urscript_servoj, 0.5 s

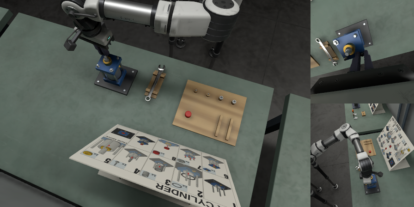R joints -22 105 83 102 74 94 -76, 660 -252 141, 0 1 -100, -10 -99 -1, 12. Torso joints 605. Base. Camera 970 97 747, -29 -16 -94, -35 94 -5
servoj([-0.3803, 1.8260, 1.4439, 1.7795, 1.2931, 1.6448, -1.3213])
rq_move(227)
set_torso([0.605])
set_base([0.000, 0.000, 0.0000])

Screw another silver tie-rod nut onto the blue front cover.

servoj([-0.3676, 1.7506, 1.3851, 1.7784, 1.3563, 1.7127, -0.2381])
rq_move(255)
